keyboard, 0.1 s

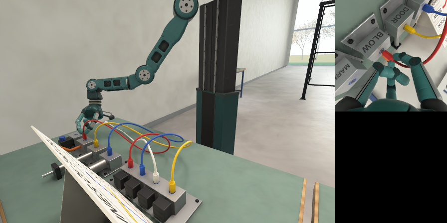R -380 300 694, -5 49 -87, -3 -87 -49, 19, tips 0 29 104, 12 7 153, -10 6 152. Base. Camera 387, -1 30 95, 100 4 0

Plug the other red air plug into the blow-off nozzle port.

> f2 x15
